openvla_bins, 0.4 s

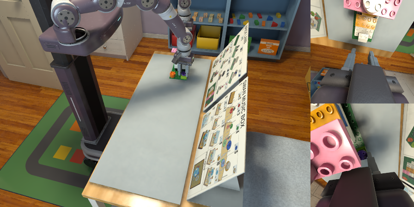R 154 -164 1321, 7 71 70, 91 24 -33, 31. L 161 -361 1391, 5 71 70, -97 -13 21, 39. Base. Camera 873, -6 -71 -70

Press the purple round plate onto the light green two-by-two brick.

128 135 134 128 128 128 56 128 128 128 128 128 128 107 128 128 128
